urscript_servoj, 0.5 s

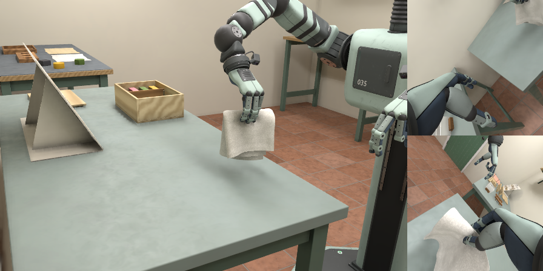R joints 124 8 41 71 2 -51 -76, 553 14 151, 0 1 -100, 0 100 1, 5, tips 12 25 105, 18 42 106, 3 43 106, -11 39 102. L joints 170 1 -29 132 -20 -4 -20, 429 310 165, 0 0 -100, -100 0 0, 76, tips 12 5 104, 20 -84 105, 5 -83 105, -8 -34 56. Torso joints 655. Base. Camera 1061 754 423, -43 -84 -34, -89 45 2
servoj([2.1669, 0.1471, 0.7115, 1.2359, 0.0370, -0.8968, -1.3236]) # right
rq_move(239) # right
set_thumb([0.012, 0.025, 0.105]) # right
set_index([0.018, 0.042, 0.106]) # right
set_middle([0.003, 0.043, 0.106]) # right
set_ring([-0.011, 0.039, 0.102]) # right
servoj([2.9620, 0.0169, -0.5109, 2.3069, -0.3574, -0.0678, -0.3545]) # left
rq_move(14) # left
set_thumb([0.012, 0.005, 0.104]) # left
set_index([0.020, -0.084, 0.105]) # left
set_middle([0.005, -0.083, 0.105]) # left
set_ring([-0.008, -0.034, 0.056]) # left
set_torso([0.655])
set_base([0.000, 0.000, 0.0000])

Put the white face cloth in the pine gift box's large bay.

servoj([2.1856, 0.1361, 0.7219, 1.1811, 0.0406, -0.9598, -1.3033]) # right
rq_move(255) # right
set_thumb([0.015, 0.051, 0.096]) # right
set_index([0.016, 0.027, 0.099]) # right
set_middle([0.004, 0.034, 0.102]) # right
set_ring([-0.011, 0.038, 0.102]) # right
rq_move(13) # left
set_thumb([0.013, 0.006, 0.104]) # left
set_index([0.020, -0.083, 0.105]) # left
set_middle([0.006, -0.084, 0.105]) # left
set_ring([-0.009, -0.034, 0.055]) # left
